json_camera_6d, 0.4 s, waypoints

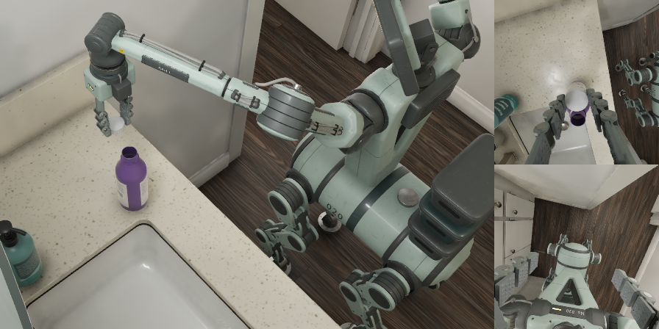R 143 -482 1491, -10 56 82, 71 -53 45, 116. L -269 -88 1307, -10 56 82, 74 -51 44, 36. Camera 2100, 10 -56 -82
{"right": {"position": [0.143, -0.482, 1.491], "rotation": [-0.692, -0.632, 0.348, 0.714, -0.534, 0.452], "gripper": 0.116}, "left": {"position": [-0.269, -0.088, 1.307], "rotation": [-0.668, -0.648, 0.365, 0.738, -0.514, 0.438], "gripper": 0.036}}

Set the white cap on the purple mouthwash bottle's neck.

{"right": {"position": [0.144, -0.482, 1.492], "rotation": [-0.692, -0.632, 0.348, 0.715, -0.534, 0.452], "gripper": 0.116}, "left": {"position": [-0.259, -0.075, 1.299], "rotation": [-0.668, -0.649, 0.365, 0.738, -0.513, 0.438], "gripper": 0.000}}
